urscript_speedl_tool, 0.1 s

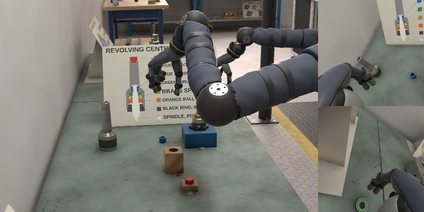R 223 534 1904, 1 100 -1, -96 1 29, 62, tips 15 8 124, 24 85 125, 7 86 125, -10 40 66, -21 39 59. L 12 391 1371, 0 100 1, 81 0 -58, 53, tips 15 -12 125, 24 -81 126, 6 -81 125, -10 -40 66, -21 -39 60. Base. Camera 609, -1 31 95, 100 3 0

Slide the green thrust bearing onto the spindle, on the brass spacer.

speedl(in_tool([-0.026, 0.035, 0.085, 0.00, 0.00, 0.00]), a=5) # right
rq_move(90) # right
set_thumb([0.000, 0.000, 0.000]) # right
set_index([0.000, 0.000, 0.000]) # right
set_middle([0.000, 0.000, 0.000]) # right
set_ring([0.000, 0.000, 0.000]) # right
set_little([0.000, 0.000, 0.000]) # right
speedl(in_tool([0.000, 0.000, 0.000, 0.00, 0.00, 0.00]), a=5) # left
rq_move(114) # left
set_thumb([0.000, 0.000, 0.000]) # left
set_index([0.000, 0.000, 0.000]) # left
set_middle([0.000, 0.000, 0.000]) # left
set_ring([0.000, 0.000, 0.000]) # left
set_little([0.000, 0.000, 0.000]) # left
set_base([0.000, 0.000, 0.00])
